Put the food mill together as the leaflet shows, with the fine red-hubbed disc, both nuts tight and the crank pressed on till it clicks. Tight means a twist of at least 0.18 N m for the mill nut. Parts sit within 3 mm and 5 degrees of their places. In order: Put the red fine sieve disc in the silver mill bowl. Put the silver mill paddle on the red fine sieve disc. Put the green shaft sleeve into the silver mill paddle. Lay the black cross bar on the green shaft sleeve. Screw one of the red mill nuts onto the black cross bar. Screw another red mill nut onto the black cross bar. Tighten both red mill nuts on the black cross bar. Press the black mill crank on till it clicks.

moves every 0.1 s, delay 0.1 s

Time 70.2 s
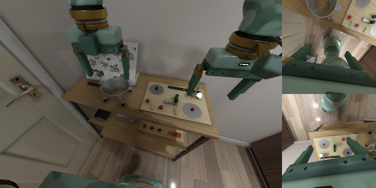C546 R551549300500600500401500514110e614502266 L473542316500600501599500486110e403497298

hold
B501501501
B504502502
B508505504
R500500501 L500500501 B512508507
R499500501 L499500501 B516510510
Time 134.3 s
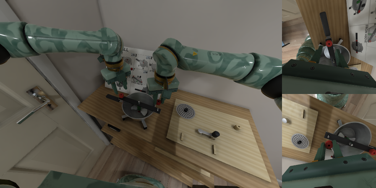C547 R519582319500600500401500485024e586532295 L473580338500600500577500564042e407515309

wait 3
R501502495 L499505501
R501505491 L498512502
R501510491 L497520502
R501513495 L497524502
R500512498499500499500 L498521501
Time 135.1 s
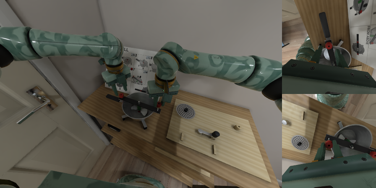C546 R519584317500600500401500485024e588533295 L472585338500600500577500564042e406518309

R500509499 L500513500
R500507499 L500505499
R500506499
R500504499
hold
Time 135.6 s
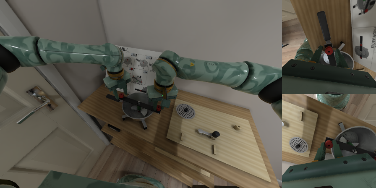C546 R519589316501600499401500485024e587536295 L472592339500600500577500564042e406522310

hold
L500500500500500500460
L500500500500500500460
L500499499500500500473
hold
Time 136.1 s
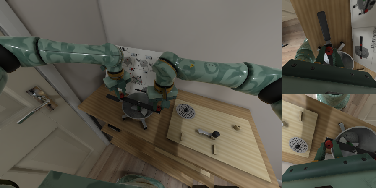C547 R519589316500600499401500485024e587536295 L472592339500600500577500564024e406522310

R500500499500503500500 L500499499500504500500
R500500499501522500500e500509500 L500499499500523500500
R500500499501544499500 L500499499501543500500
R500500500500555499500 L500499500501554500500
R500500499500557500500e499517499 L500499500501556499500
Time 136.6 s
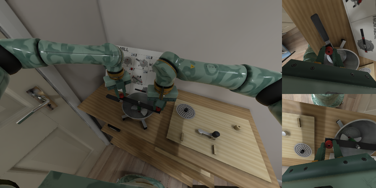C547 R519589316500600500401500516024e587539295 L472591338500600500593500537024e406524310

R500500499500557499500 L500499500501556499500
R500500499500556499500 L500499500501556499500
R500500499500556499500e497517499 L499499500501557499500
R500500499500557500500e498512499 L499499500501557499500
R500500499500557500500e500505499 L499499500501556499500
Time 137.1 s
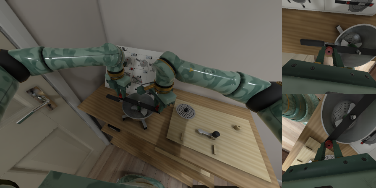C547 R519589316500600500462500592024e586547294 L472592338500600500580500440024e405532310

R501500499500557499500e500501500 L499499500501556499500
R501500499500557499500e500501500 L499499500501556499500
R501500499500556499500e500499500 L499499500501557500500
R501500498500556499500e500498500 L499499500502557500500
R501500498500557499500e500500500 L499499501502556500500
